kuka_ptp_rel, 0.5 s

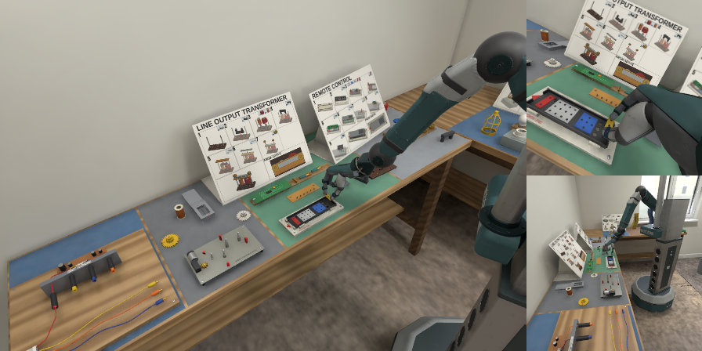R joints -89 49 105 -15 30, 45 613 56, -30 15 -94, 42 91 1, 8, tips 15 31 124, 15 65 125, 6 43 67. Torso joints 646. Base. Camera -740 311 785, 64 47 -61, 55 -84 -6

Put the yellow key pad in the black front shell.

PTP_REL {A1 -1.13, A2 2.05, A3 -1.44, A4 -0.38, A5 0.26}
GRIP(4.8)
